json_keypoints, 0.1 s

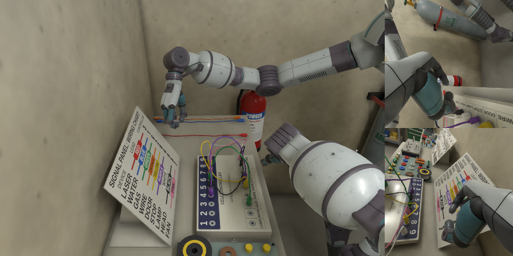R 802 -104 198, -18 11 -98, 42 91 3, 9, tips 24 38 133, 26 79 135, 9 54 93. L 476 34 145, 37 -47 -80, 79 61 0, 8, tips 24 -38 133, 26 -79 135, 9 -54 93. Base. Camera 703 747 761, 5 -83 -56, -100 -4 -3
{"right": {"points": [823.7, -117.4, 314.9, 796.4, -116.8, 197.1, 808.6, -90.8, 198.0], "thumb": [24.1, 37.5, 133.4], "index": [26.1, 79.0, 135.2], "middle": [8.7, 54.2, 92.8]}, "left": {"points": [431.7, 90.6, 241.0, 486.9, 42.7, 144.9, 464.6, 25.5, 144.8], "thumb": [24.4, -37.9, 133.3], "index": [26.2, -78.5, 135.3], "middle": [8.8, -54.5, 93.2]}, "base": [0.0, 0.0, 0.000]}

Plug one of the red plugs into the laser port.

{"right": {"points": [824.7, -129.9, 322.5, 809.4, -132.9, 202.6, 821.2, -106.8, 203.9], "thumb": [24.0, 37.6, 133.5], "index": [25.9, 78.9, 135.2], "middle": [8.0, 54.5, 93.0]}, "left": {"points": [430.1, 66.4, 261.0, 477.0, 34.5, 154.3, 455.4, 16.1, 154.1], "thumb": [24.6, -38.0, 133.3], "index": [26.2, -78.4, 135.3], "middle": [8.8, -54.5, 93.4]}, "base": [0.0, -0.1, 0.000]}
